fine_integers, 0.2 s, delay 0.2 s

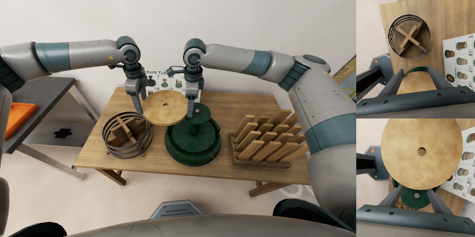R 562 -97 317, 0 -1 -100, 99 -16 1, 81. L 598 132 316, 0 3 -100, 99 -15 -1, 81. Base. Head -5 52. Camera 133 -5 785, 61 -5 -79, -8 -100 0
56197,-9697,31669,23791,20324,-89,8113,59821,13168,31613,-23699,-20295,-225,8111,0,0,0,-799,9013

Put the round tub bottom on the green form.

55033,-22203,31487,23859,20445,-3,8002,58520,-789,31429,-23872,-20445,-23,8002,7,2,3,-798,9010
